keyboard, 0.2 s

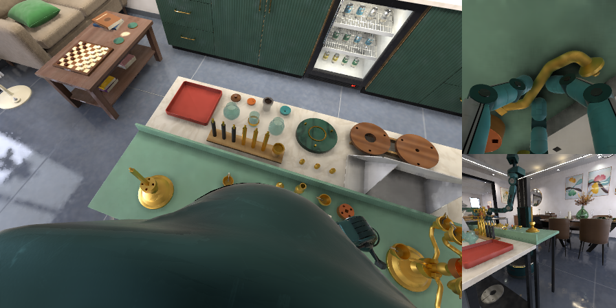R 423 824 64, 0 100 1, -100 0 8, 19, tips 0 -17 155, 16 9 152, -16 9 152. Base. Camera 1602, 0 89 46, 100 0 0

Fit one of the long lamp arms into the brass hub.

> x16 thumb 0 5 -1
